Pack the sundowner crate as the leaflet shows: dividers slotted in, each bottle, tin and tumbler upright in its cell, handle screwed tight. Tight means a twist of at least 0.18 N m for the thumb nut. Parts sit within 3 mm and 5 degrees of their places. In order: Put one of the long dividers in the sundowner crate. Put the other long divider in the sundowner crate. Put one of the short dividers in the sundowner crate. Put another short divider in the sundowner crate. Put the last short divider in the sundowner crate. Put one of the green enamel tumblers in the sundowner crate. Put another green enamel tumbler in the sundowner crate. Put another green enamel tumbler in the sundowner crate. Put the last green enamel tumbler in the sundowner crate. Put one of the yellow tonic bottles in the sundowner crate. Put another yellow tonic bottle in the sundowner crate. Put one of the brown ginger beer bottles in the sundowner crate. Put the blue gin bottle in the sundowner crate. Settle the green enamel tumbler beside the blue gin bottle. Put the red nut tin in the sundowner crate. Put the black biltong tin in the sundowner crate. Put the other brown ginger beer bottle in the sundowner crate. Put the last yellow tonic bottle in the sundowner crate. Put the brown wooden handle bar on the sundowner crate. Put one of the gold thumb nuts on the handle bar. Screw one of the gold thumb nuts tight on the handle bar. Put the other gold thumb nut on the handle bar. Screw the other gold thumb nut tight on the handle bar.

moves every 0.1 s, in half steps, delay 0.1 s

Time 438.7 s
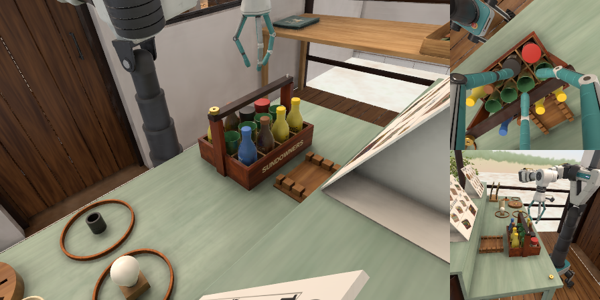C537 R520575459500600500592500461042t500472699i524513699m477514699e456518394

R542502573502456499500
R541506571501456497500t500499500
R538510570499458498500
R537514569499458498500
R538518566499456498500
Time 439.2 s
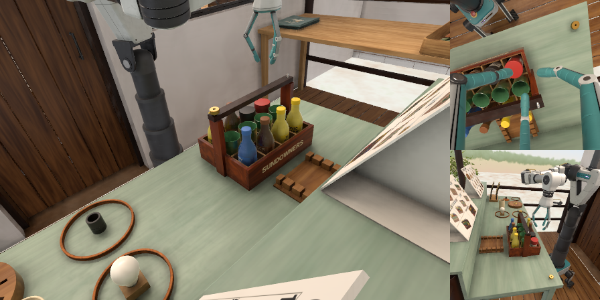C537 R530576474500600500600500493046t500470700i526515700m474515700e467517406

R539522563502456499500
R538524559502456499500
R537528557501458497500e529500550
R535532556499458498500
R535536556499456498500
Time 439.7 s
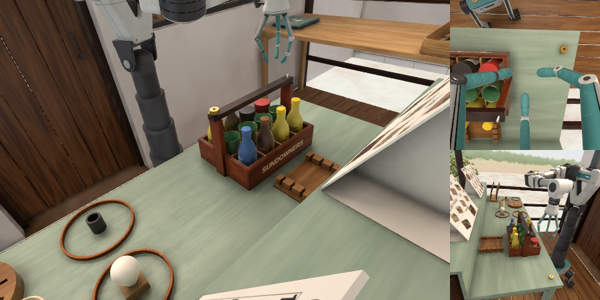C537 R539582487500600501597500526046t500470700i526515700m474515700e475517419

R536538558499456498500
R536540558501456497500
R536540558501458497500
R534542555500458500500
R532542553499458498500
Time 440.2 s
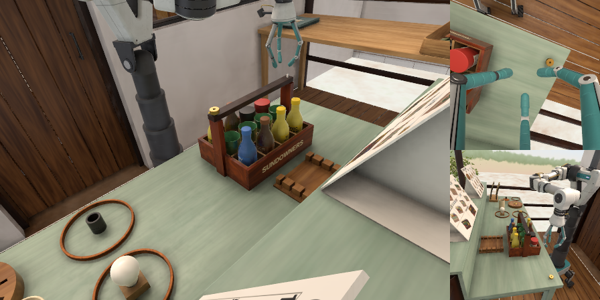C537 R547591499500600501583500556046t500470700i526515700m474515700e481519433

R534542552499456498500
R535540553501456497500
R535538553501456497500
R534536552501458497500
R527530544499464498500
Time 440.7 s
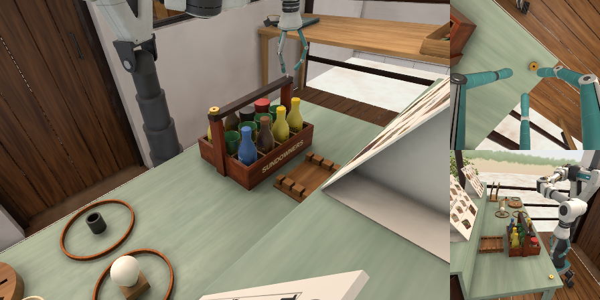C537 R555600511500600501560499580046t500470700i526515700m474515700e484522449

R521524534499472498500
R513514520
hold
hold
hold
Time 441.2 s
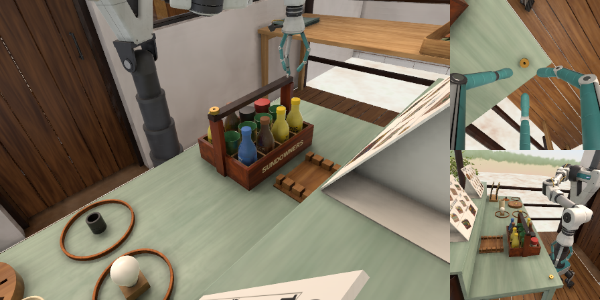C537 R559605516500600500546500589046t500470700i526515700m474515700e485523461

hold
hold
R497498499
R496498498
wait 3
R497500502
R498508504e496520509
